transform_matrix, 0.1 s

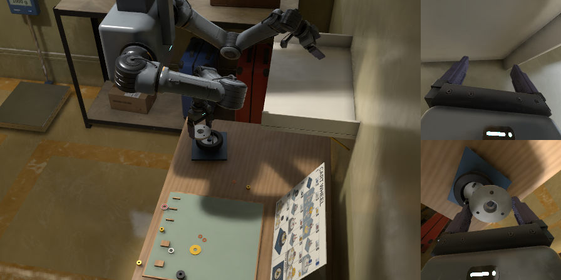R 204 21 132, 0 0 -100, -59 -81 0, 89. L 662 243 462, 59 38 -71, -22 92 31, 94. Base. Camera 529 -1406 1459, -14 71 -69, 98 18 -2
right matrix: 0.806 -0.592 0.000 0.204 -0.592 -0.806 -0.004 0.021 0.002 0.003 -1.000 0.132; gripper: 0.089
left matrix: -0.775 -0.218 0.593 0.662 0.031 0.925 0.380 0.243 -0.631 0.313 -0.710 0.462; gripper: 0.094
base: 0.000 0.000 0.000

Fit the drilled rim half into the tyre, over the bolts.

right matrix: 0.806 -0.592 -0.002 0.191 -0.592 -0.806 0.001 0.048 -0.002 0.000 -1.000 0.127; gripper: 0.079
left matrix: -0.775 -0.217 0.593 0.662 0.031 0.925 0.379 0.243 -0.631 0.312 -0.710 0.462
